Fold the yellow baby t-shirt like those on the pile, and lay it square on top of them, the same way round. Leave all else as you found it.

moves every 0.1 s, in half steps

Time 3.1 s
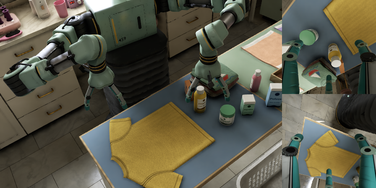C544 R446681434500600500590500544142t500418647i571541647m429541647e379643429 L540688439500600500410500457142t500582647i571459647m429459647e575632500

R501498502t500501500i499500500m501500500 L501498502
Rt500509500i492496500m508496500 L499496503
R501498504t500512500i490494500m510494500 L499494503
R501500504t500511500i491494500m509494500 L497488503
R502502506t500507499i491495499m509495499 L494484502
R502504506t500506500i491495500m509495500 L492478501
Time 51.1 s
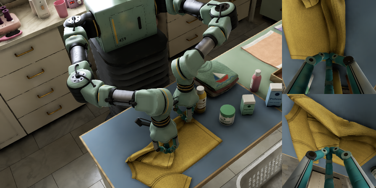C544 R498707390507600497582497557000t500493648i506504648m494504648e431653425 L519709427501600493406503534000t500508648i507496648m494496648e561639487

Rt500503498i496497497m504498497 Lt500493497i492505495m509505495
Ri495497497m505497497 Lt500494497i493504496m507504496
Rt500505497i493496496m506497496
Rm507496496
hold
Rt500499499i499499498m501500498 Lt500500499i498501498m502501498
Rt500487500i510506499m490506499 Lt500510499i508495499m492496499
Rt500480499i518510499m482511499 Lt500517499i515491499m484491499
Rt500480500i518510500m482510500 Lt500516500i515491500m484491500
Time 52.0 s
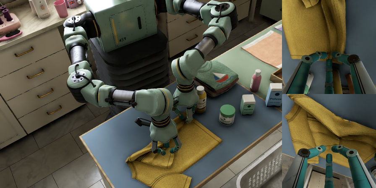C544 R498707390507600497582497557026t500478647i517510647m482511646e431653425 L519709427501600493406503534021t500520646i515491646m485491647e561639487

Lm489494500
Rm495503500
Rt500499500i502501500
Rt500501500m500499500
R500498500m500499500
R502498499 L500498500
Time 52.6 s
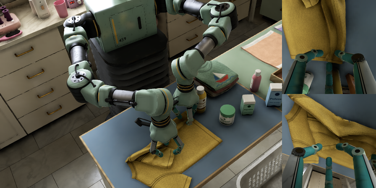C544 R498707390507600497582497557043t500471647i525515647m475514646e431653425 L519709427501600493406503534036t500526647i523487647m477487647e561639487

R502500499
R502500499
R502500499 L500500500
R504500499
R504500499
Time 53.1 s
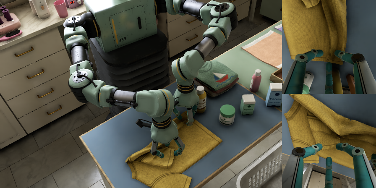C544 R499708389507600497582497557042t500471647i525515647m475514646e433653425 L519710426501600493406503534036t500526647i523487647m477487647e561639486

R501500497 L500498500
R501500497
L500498500
R502498499
R502498499
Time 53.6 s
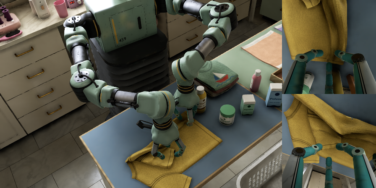C544 R499708388507600497582497557042t500471647i525515647m475514646e434653425 L520710426501600493406503534036t500526647i523487647m477487647e561639486

R502498499 L501498502
R503498501
hold
R501498502
hold
hold
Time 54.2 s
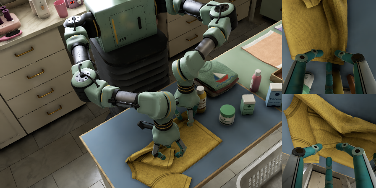C544 R500708388507600497582497557042t500471647i525515647m475514646e435653425 L520710426501600493406503534036t500526647i523487647m477487647e561639486

hold
R499502503 L501500502500498500500
R499506503 L501504502500494500500
R499512503 L501510502502490499500
R499516503 L501512504502488499500
R499518503 L501514504502486499500
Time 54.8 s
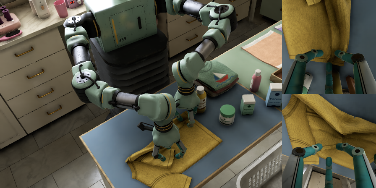C544 R500711388506600497582497557042t500471647i525515647m475514646e435654426 L520712426501600494404503529036t500526647i523487647m477487647e560640486

R499520503 L504514505502486499500
R499520503 L504514505502486499500
R499520503 L504514505502486499500
R501516502 L501512504502488499500
R501512502 L501510504500490500500
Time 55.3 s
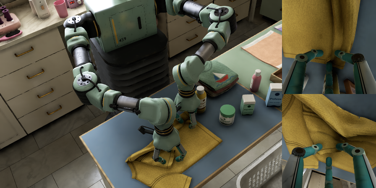C544 R500715388506600497582497557042t500471647i525515647m475514646e435657426 L521715426502600495402503520036t500526647i523487647m477487647e560642485

L501506504500494500500
L501502504500496500500
hold
L499498503
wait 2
Rt500505498i494496498m505497498 Lt500496498i494503498m505502498
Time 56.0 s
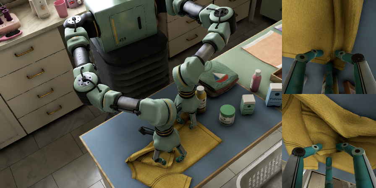C544 R500716388507600497582497557042t500471647i526515647m475514646e435657426 L521716426502600495402503518036t500526647i523487647m477487646e560643485

R497498505t500514495i482490492m517491493 Lt500487495i484509493m515508493
Rt500522490i473484485m527485485 Lt500481491i476514486m523513487
Rt500519491i477486486m524487486 Lt500483492i479512487m521512487
R499498503t500508498i491495497m509495497 Lt500493498i492505496m509505496
Rt500498503i500502503m500501503 Lt500500502i498499501m503501501
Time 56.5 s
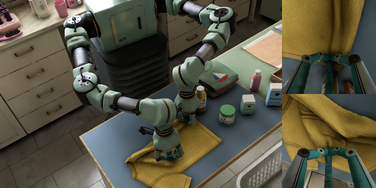C544 R500716388507600497582497557000t500490639i506502638m494502638e435658426 L521716426502600495402503518003t500511641i507498639m491496640e560643485

Rt500498503i501503503m499502503 Li498499501
Rt500493503i506505504m494505504 L499498504t500501502i500498502m501500502
Rt500491503i512508506m489507506 Li501498503m500499502
R497496503t500489504i513508506m487508506 Lt500502502i502498503m498498502
Li502498502m498498502
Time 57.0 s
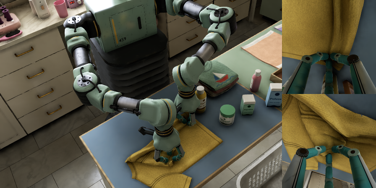C544 R500716388507600497582497557022t500480645i516510645m484509645e435658426 L521716427502600495402503518006t500513644i509495644m491495643e560643485

Lm497498502
Rt500498500 Lt500501501i502499501
Rt500501500i500499500m501499500 Lt500501501i502499501m498499501
R499498504t500506498i492495497m509495496 Lt500502501i503498501m498499501
Rt500513495i484491492m517490492 Lt500504501i504498501m496498501
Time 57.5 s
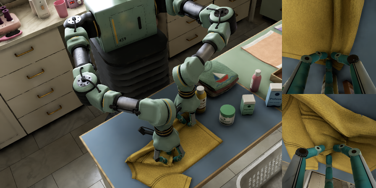C544 R500716388507600497582497557021t500481645i516509645m484509645e435658426 L521716427502600495402503518013t500515646i512493645m488493645e560643485

Rt500517492i479488488m521488488 Lt500505501i505497501m496498501
Rt500510496i488493494m512493494 Lm496498501
Rt500501501i497499500m503499500 Li502499501
Rt500499501i500502501m500500501 Lm499500500
R497498503t500499502i501502502m499501502 Lt500492497i490505496m510506496
Rt500498502i502503503m498501502 L499498504t500484492i480512488m520511488
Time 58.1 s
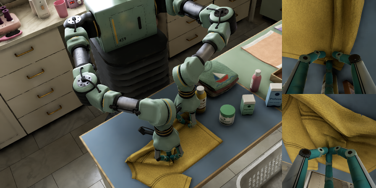C544 R500716388507600497582497557003t500489643i508503642m492504642e434658426 L521716427502600495402503518018t500517646i515492646m486492645e560643485

Rt500498502i503503503m497502502 Lt500478488i474515481m526515481
Lt500487493i484509489m517509489
Rt500499501i502501501m498501502 L499496503t500492496i488505493m512506493
Lt500490495i487506492m514507492
Rt500499501i502501501m498501501 Lt500483490i478511484m522512483
R497496505t500498501i503502502m498501501 Lt500479487i474513479m527515478
Rt500505498i494497498m507496497 L499498504t500476483i471515474m530517473
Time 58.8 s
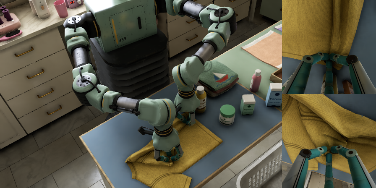C544 R499716388507600497582497557012t500486646i512507646m488507646e434658426 L520716427502600495402503518001t500509643i508497642m493496642e560643485

Rt500512494i485491491m516491491 Lt500475483i470516473m531517472
Rt500516491i480488486m520488486 Lt500475482i470516472
Rt500511495i486492491m514492491
Rt500511494i485494491m516491490 Lm531517471
R497498503t500519488i476489481m525486480
Rt500523483i471486474m530483472
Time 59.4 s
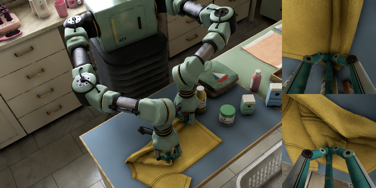C544 R499716388507600497582497557000t500492644i506501643m493504643e434658425 L520716427502600495402503518001t500509643i507497642m493496642e560643486

Rt500525481i470485471m532481469
Rt500526481i469485470
hold
L499498503
hold
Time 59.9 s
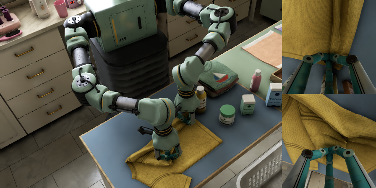C544 R499716388507600496582497557000t500492644i507499642m495505643e433658425 L521716427502600495402503518001t500509643i507497642m493496642e561643486

hold
hold
hold
R499496504
hold
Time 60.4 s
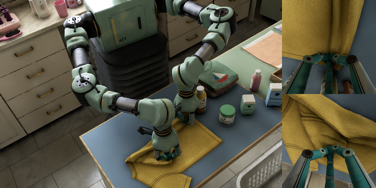C544 R499716388507600497582497557000t500493644i509497642m499505642e433658425 L520716427502600495402503518001t500509643i507497642m493496642e560643486

hold
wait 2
R497492503 L499494503
R496488506 L497492505
R492482509 L494486506
R491478509 L492484507
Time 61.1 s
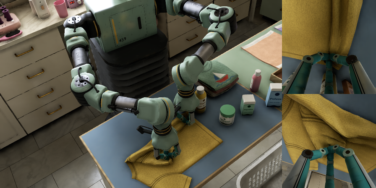C544 R498715389507600497582497557000t500493644i509497642m499505642e432657425 L520715427502600495402503518001t500509643i507497642m493496642e560642486

R491474509 L490482508
R491472511 L490480508
R491470511 L490480508
R489470512 L490480508
R489472512 L490482508
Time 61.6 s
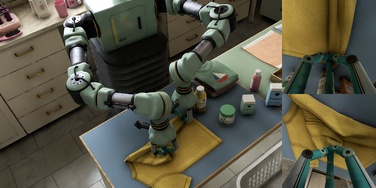C544 R497710390507600496582497557000t500493644i509497642m499505642e430654424 L518712428502600495402503518001t500509643i507497642m493496642e560640486

R489474512 L489482506
R491476511 L491484505
R492480509 L493486504
R496486506
hold
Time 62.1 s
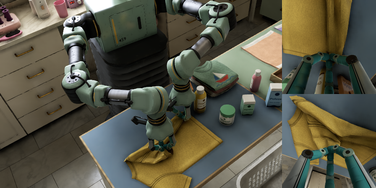C544 R495706392507600496582497557000t500493644i509497642m499505642e427652424 L517709429502600495402503518001t500509643i507497642m493496642e560638486

hold
hold
R499494503 L499496504
R497492505 L497496505
R494488506500502500500 L496494508
R492484507 L496492508
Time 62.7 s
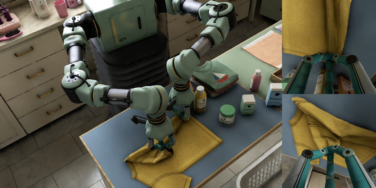C544 R495705392507600497582497557000t500493644i509497642m499505642e427652424 L516709429502600495402503518001t500509643i507497642m493496642e560638486

R488480508500504500500 L494492508
R489478510500504500500 L492490509
R485474513500506500500 L491490509
R484472514500506500500 L489488512
R482470515500506500500 L488488515
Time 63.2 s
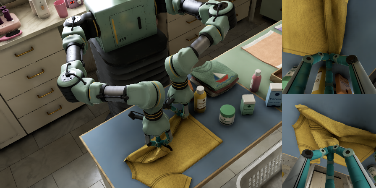C544 R492701394506600496584497554000t500493644i509497642m499505642e424649423 L515708431502600495402503518001t500509643i507497642m493496642e560637486

R480470517500506500500 L486488515
R479468520500508500500 L487488517
R477468520500508500500 L487488517
R475468521500508500500 L485488520
R474470523500508500500 L485488520
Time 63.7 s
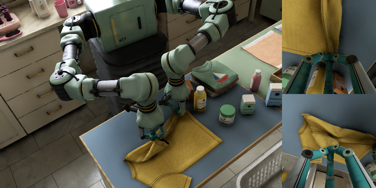C544 R488696397506600496586497550000t500493644i509497642m499505642e418646423 L512706433502600495402503518001t500509643i507497642m493496642e560636486

R472472524500508500500 L485490520
R472472524500508500500 L485492520
R473472526500508500500 L486492522
R471474527501508502500 L486492522
R470476529501508502500 L486492522
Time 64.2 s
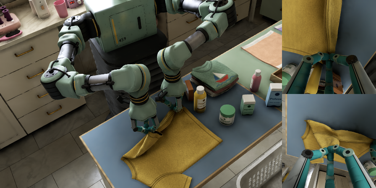C544 R482690401506600495589497545000t500493644i509497642m499505642e412644423 L509704437502600495402503518001t500509643i507497642m493496642e560634486

R468476530501508502500 L486494522
R468476532500508500500 L487496523
R468478532500510500500 L487496523
R468480532500510500500m525480472 L487496523
R468484532500508500500 L486496522
